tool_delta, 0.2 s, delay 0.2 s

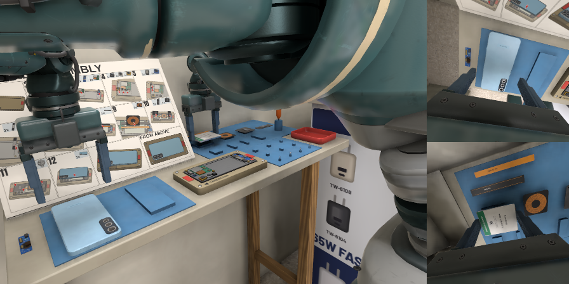R -43 234 802, 0 100 0, 81 0 59, 77. L -244 197 414, 0 100 0, 80 0 61, 92. Base. Camera 271, -2 31 95, 100 6 0

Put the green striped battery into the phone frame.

R466497491500500500494
